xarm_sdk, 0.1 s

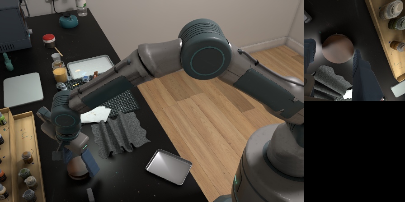R 696 268 34, 21 -2 -98, 97 -9 21, 90. Camera 244 672 760, 28 -70 -66, -93 -38 0
arm.set_servo_cartesian([696.2, 268.3, 34.3, 167.9, 0.1, 84.6])
arm.set_gripper_position(850)

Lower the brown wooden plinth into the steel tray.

arm.set_servo_cartesian([696.3, 268.4, 28.6, 167.9, 0.1, 84.6])
